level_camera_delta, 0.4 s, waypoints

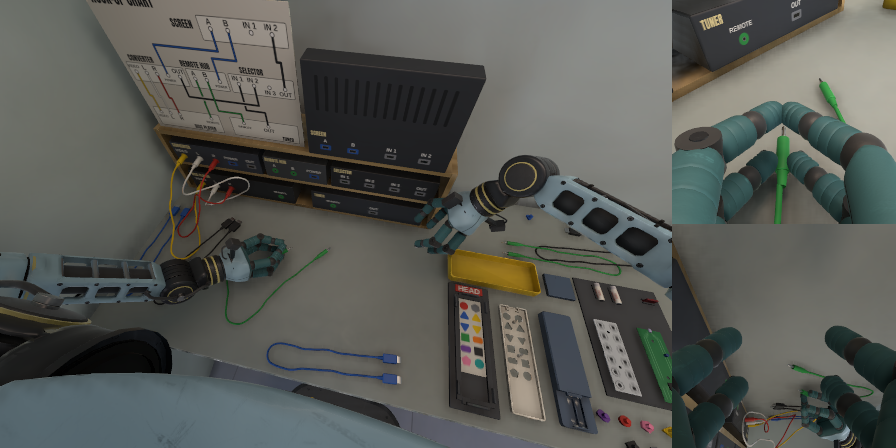R 199 506 335, -49 87 8, -16 0 -99, 50, tips 18 -33 131, 19 33 131, -19 33 131, -19 -33 131. L -140 581 335, 80 32 51, 51 9 -86, 0, tips 19 4 132, 19 -7 133, -19 -11 132, -19 10 132. Base. Head 17 54. Camera 1422, 0 82 58, 100 0 0

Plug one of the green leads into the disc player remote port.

R500500500500500500501t500501500i500500500m500500500r500500500 L425498550509467507500t500493497i500510495m500511496r500492497 B500500500
